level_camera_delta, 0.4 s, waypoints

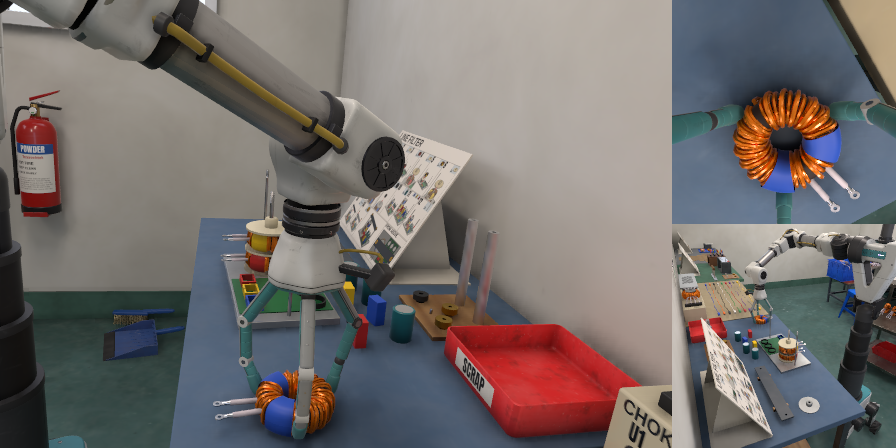R -14 353 507, 0 100 0, -80 0 -60, 84, tips 0 -46 198, 43 25 199, -43 25 199. Base. Camera 373, 2 27 96, 100 -9 0

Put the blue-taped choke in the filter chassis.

R499455504500501500485t500535492i454475487m546474487 B500500500
